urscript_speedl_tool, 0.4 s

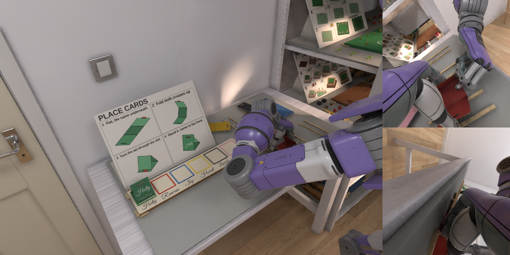R 350 711 788, -63 36 69, -72 7 -69, 0, tips 22 44 81, 18 47 124, 6 44 74, -10 40 66. L 302 675 790, 0 100 0, -84 0 -54, 96, tips 15 8 124, 21 -103 125, 4 -103 126, -12 -103 122. Base. Camera 1531, -5 58 81, 100 9 0

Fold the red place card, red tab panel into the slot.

speedl(in_tool([0.000, 0.000, 0.000, 0.00, 0.00, 0.00]), a=5) # right
rq_move(255) # right
set_thumb([0.000, 0.000, 0.000]) # right
set_index([0.000, -0.003, -0.001]) # right
set_middle([0.000, 0.000, 0.000]) # right
set_ring([0.000, 0.000, 0.000]) # right
speedl(in_tool([0.002, -0.025, -0.022, 0.14, -0.01, 0.00]), a=5) # left
rq_move(2) # left
set_thumb([0.000, 0.000, 0.000]) # left
set_index([-0.002, 0.006, 0.003]) # left
set_middle([0.000, 0.000, 0.000]) # left
set_ring([0.000, 0.000, 0.000]) # left
set_base([0.000, 0.000, 0.000])
